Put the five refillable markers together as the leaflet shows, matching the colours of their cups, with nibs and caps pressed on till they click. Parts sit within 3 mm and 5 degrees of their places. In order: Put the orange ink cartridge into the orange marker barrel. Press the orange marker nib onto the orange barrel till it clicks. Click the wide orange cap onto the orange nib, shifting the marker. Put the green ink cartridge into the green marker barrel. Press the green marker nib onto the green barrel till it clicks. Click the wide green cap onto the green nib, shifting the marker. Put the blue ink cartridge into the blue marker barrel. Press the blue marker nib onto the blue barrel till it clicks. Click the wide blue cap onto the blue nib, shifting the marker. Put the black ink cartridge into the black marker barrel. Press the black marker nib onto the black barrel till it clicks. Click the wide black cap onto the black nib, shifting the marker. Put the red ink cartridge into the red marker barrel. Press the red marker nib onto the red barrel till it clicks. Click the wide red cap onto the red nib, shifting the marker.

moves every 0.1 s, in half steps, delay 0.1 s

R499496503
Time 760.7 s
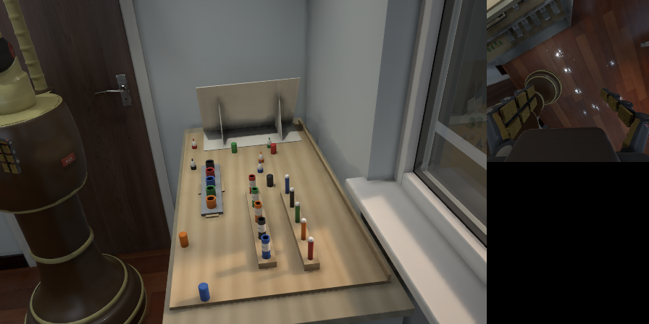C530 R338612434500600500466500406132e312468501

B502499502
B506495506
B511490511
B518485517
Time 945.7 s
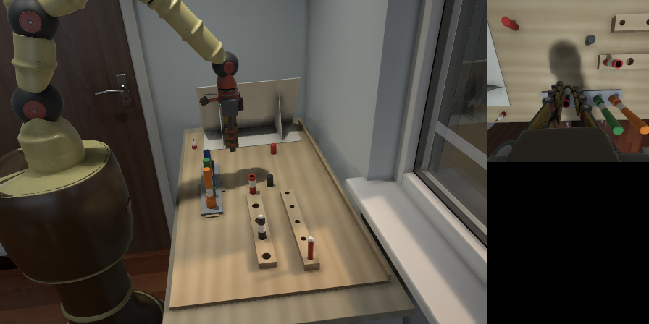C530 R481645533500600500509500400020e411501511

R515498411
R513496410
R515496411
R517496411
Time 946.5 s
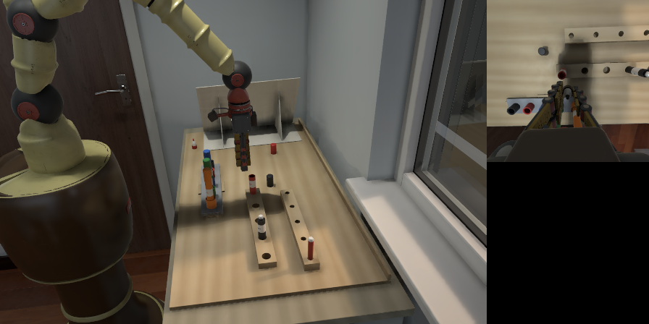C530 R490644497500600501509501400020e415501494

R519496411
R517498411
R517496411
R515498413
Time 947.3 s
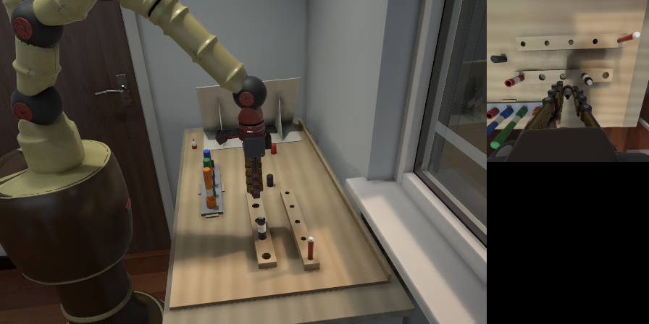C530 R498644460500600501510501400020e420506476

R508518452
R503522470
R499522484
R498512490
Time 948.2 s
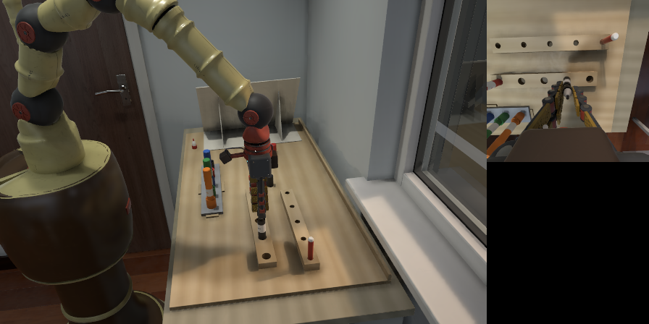C530 R500650447501600500509500400020e424512469

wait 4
R496496504
R496496506
hold
hold
hold
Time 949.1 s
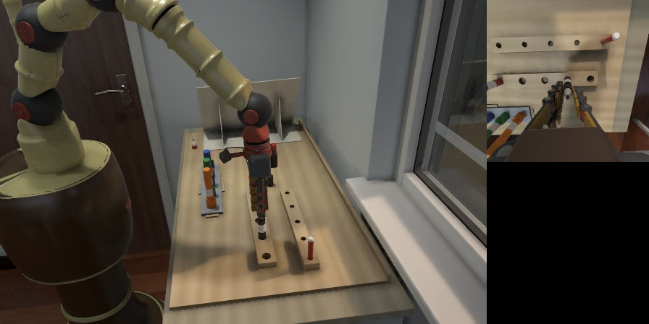C530 R500650448501600500509500400020e424511470

R498500502
R498502502
R498504504
R498502502
R498504502
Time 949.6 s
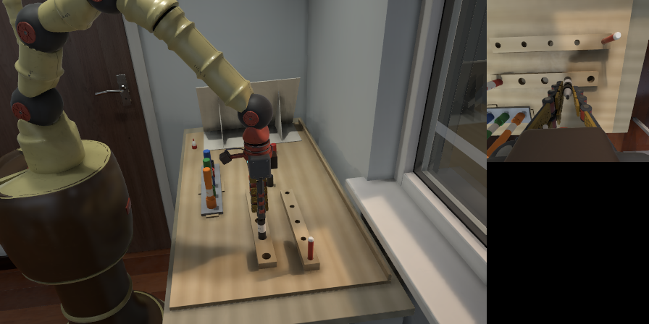C530 R500651448500600500509500400020e424512470

R498504502
hold
hold
hold
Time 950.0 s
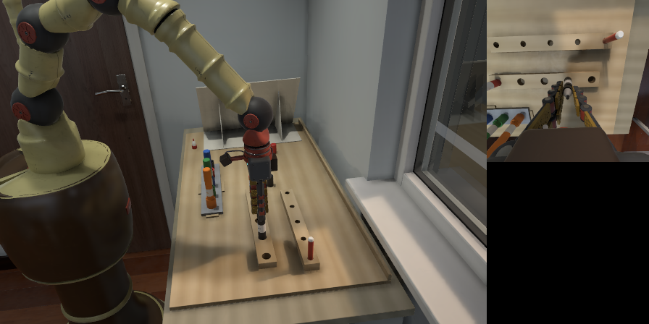C530 R500652448501600500509500400020e425513470

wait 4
R498498500
hold
R498500500
R498502500
R498504502
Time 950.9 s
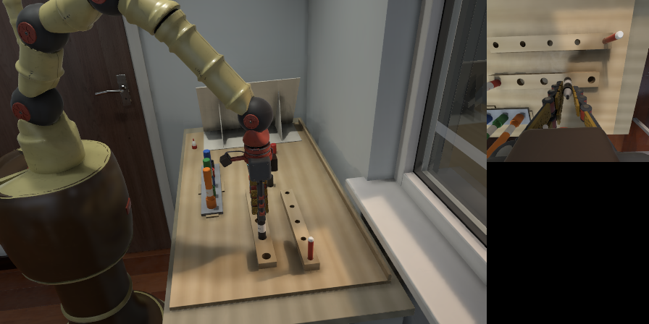C530 R500653448501600500509500400020e425513469

R498504502
R498504502
R496506502
R496510502
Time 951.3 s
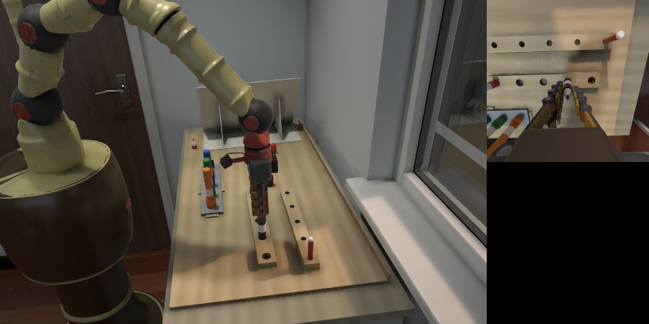C530 R500654448501600500509500400020e426514469

R496512502
hold
hold
hold
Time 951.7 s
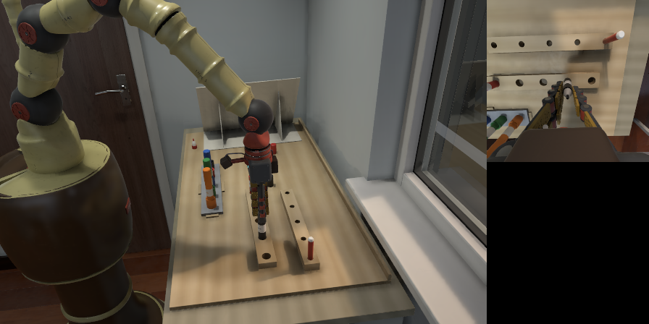C530 R500654448501600500509500400020e426514469

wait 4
R494506502
R494502502
R494496502
R494492502
R496490502
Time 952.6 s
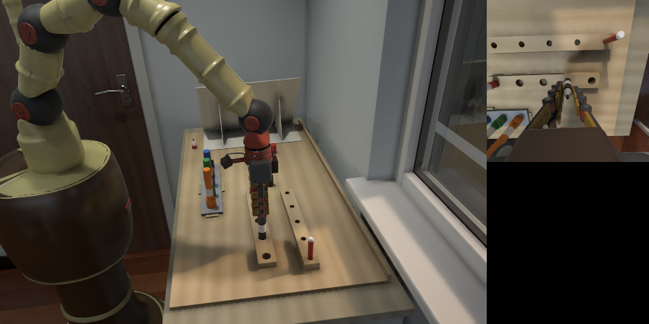C530 R500654448501600500509500400020e426514469

R498488502
R498490502
hold
hold
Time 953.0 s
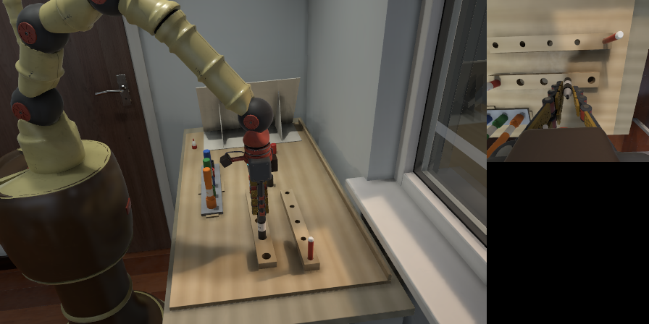C530 R500653448501600500509500400020e425513469

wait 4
R498498502
R498500502
R498502502
R496502502
hold
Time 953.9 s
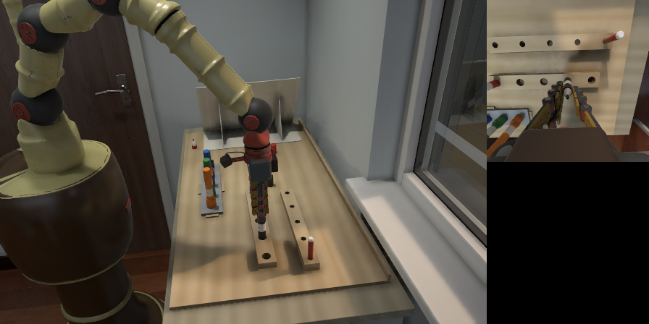C530 R500653448501600500509500400020e425513469

R498498500500500498518
hold
R498496502500500500500
hold
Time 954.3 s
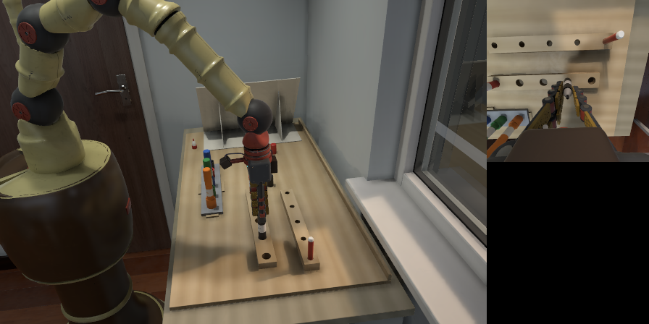C530 R500654448501600500509500400020e425513469

hold
hold
hold
hold
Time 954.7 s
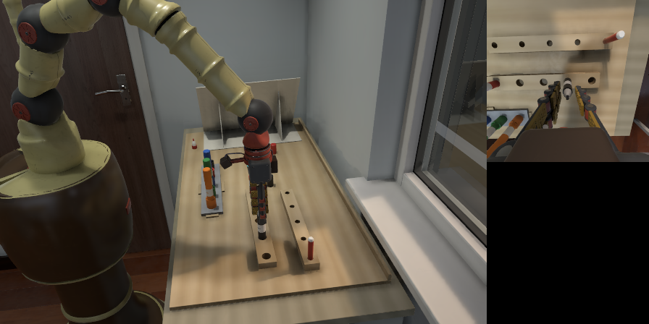C530 R500654448501600500509500400036e425513469

hold
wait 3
R498490502
R498484502
R498472500
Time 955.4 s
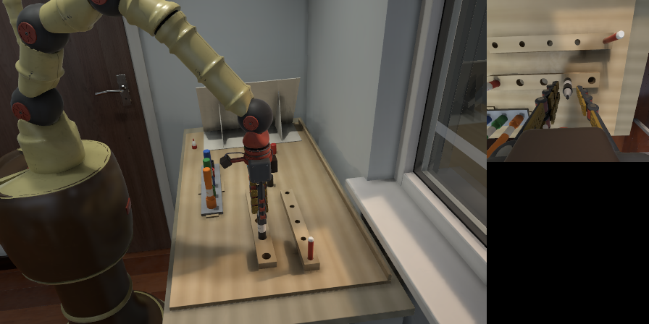C530 R500653448501600500509500400038e425513469

R496464502
R498452502
R496446504
R499438516
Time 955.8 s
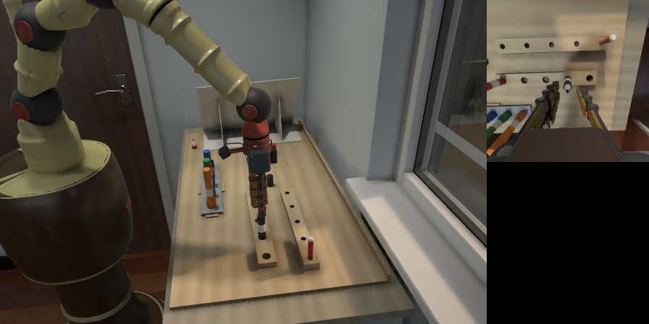C530 R500644448501600500509500400038e421508470

R501440532
R508462558
R511488580
R515508593
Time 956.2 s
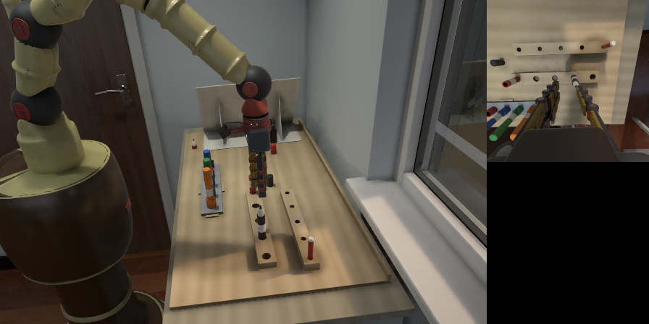C530 R501636456501600500509500400038e419504474

R517508593
R515508593
R513508593
R511510592
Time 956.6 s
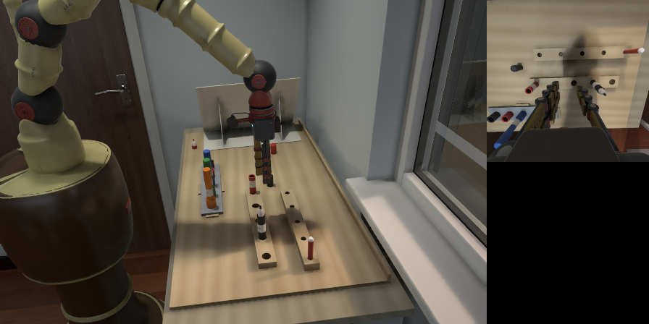C530 R505639476501600500509499400038e421505483

R509512592
R509518590
R509526586
R509534582
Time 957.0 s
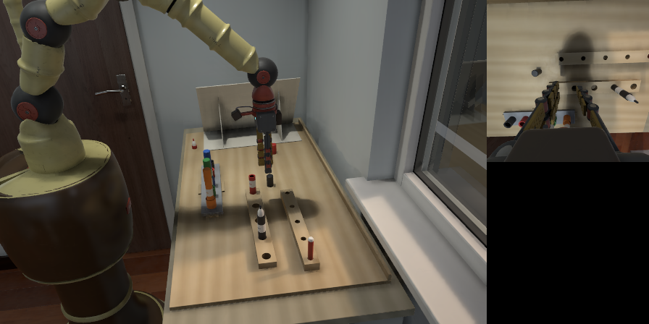C530 R507642495501600499509499400038e424507492

R507540580
R505544578
R503548574
R504554560
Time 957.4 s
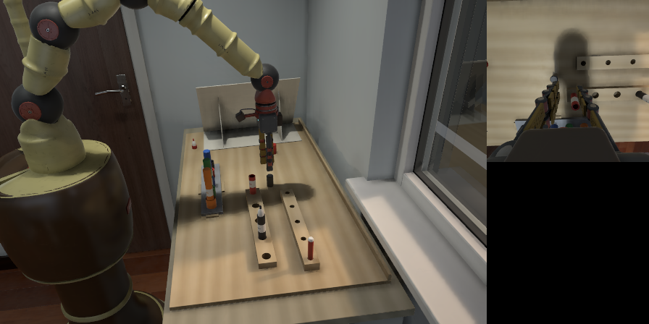C530 R509652512501600499509499400038e429513501

R500560542
R499560522
R498554510
R498544502
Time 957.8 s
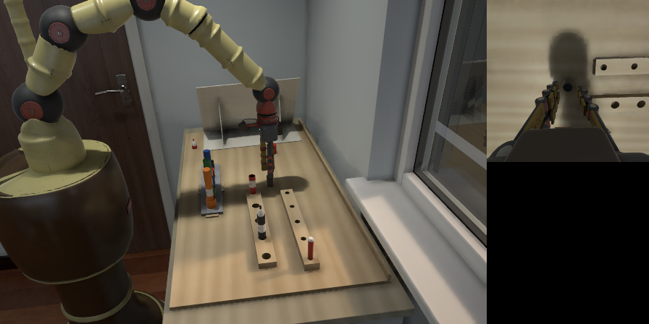C530 R510665521501600500509499400038e434522507

R500534498
R498524498
R498516498
hold
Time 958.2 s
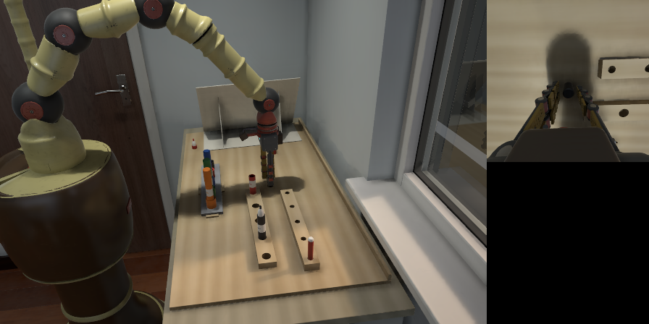C530 R510672521501600500509500400038e437527507

hold
hold
R496498498
hold
hold
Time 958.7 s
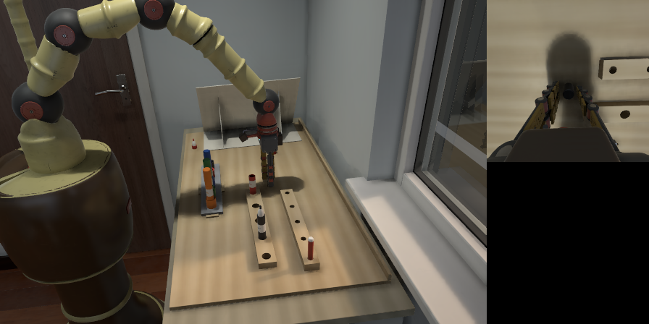C530 R510673521501600500509500400038e437528507

R498496498
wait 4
R498496494
hold
hold
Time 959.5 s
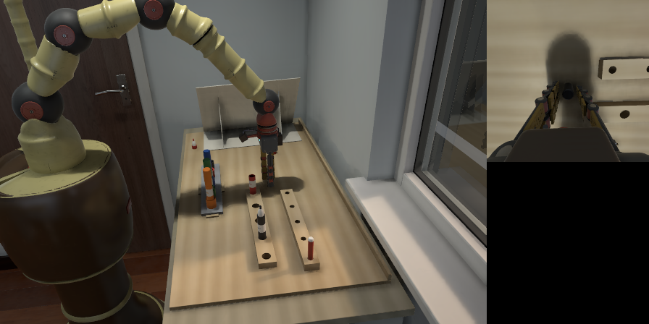C530 R510673520501600500509500400038e437528507

hold
R500496498500500500476
R500496496
hold
hold
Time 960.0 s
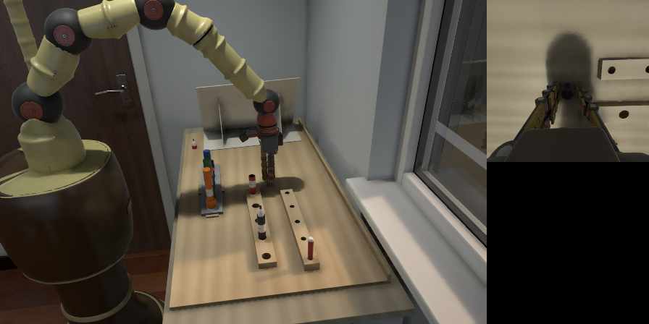C530 R510673520501600500509500400038e438528507

hold
hold
hold
hold
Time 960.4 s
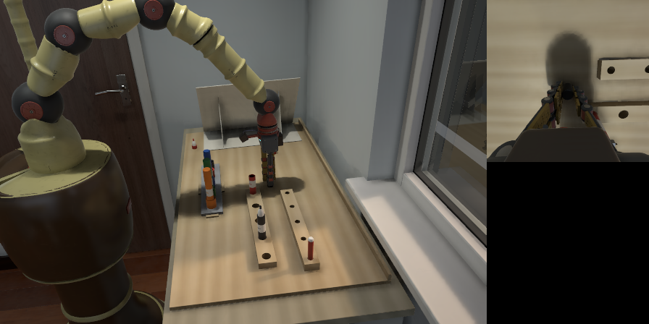C530 R510673520501600500509500400022e438528507

hold
R498496498500500500490
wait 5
R498490498
R498480498
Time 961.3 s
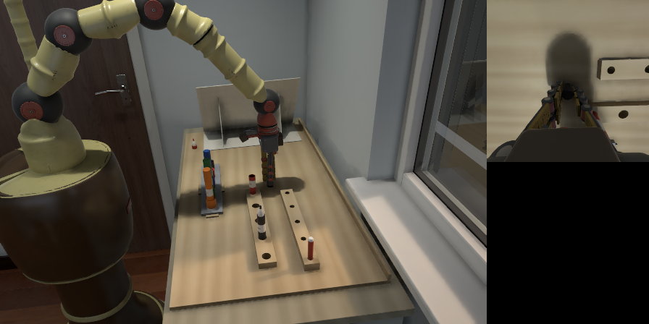C530 R510673520501600500509500400022e438528507

R498468498
R498456498
R500442496
R500432490
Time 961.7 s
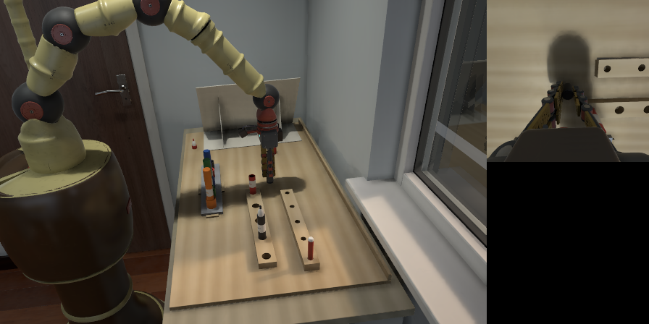C530 R510667520501600500509500400022e436524507

R497424474
R494422456
R494424444
R494428436
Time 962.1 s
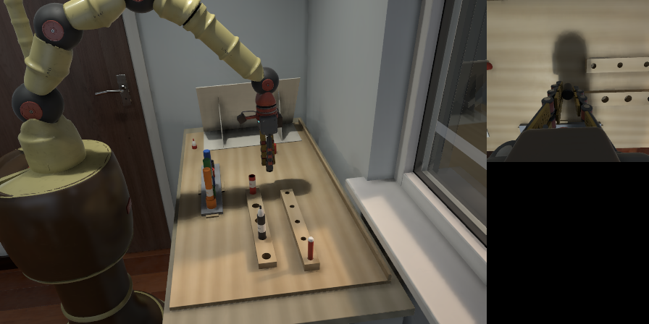C530 R510653515502600500509500400022e430515503

R493440428
R489452420
R483472411
R483484407
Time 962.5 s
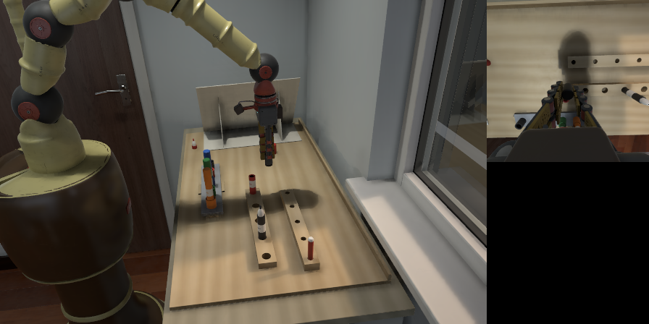C530 R508640501501600500509500400022e424508496

R484492405
R483490407
R483490407
R483490407
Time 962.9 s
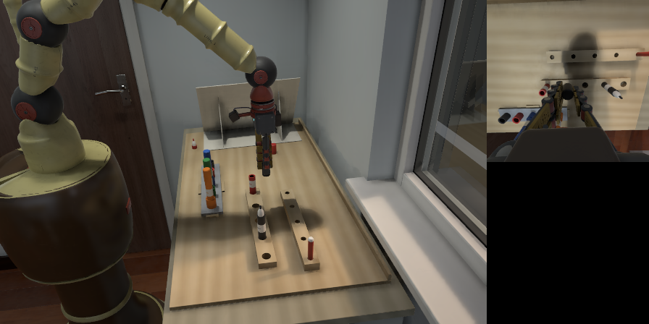C530 R505638481501600501509501400022e422505486

R483490409
R483490411
R485490419
R489492430
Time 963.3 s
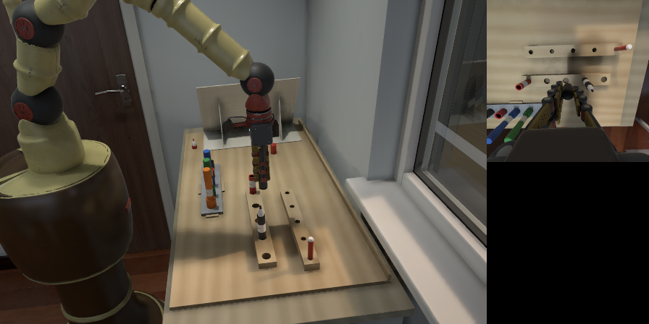C530 R502637462501600501509501400022e420504478

R490498444
R492506458
R493510474
R495510486
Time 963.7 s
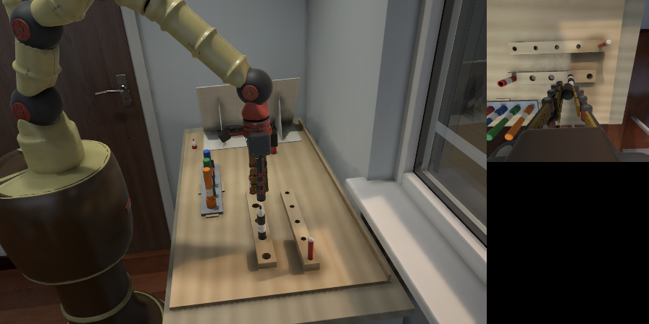C530 R500637449501600501509500400022e419505472

R496504496
hold
hold
hold
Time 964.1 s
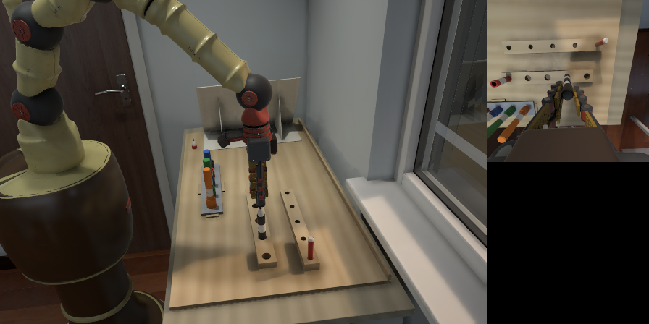C530 R500639447501600500509500400022e420506471

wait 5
R498496504
R498496506
hold
hold
hold
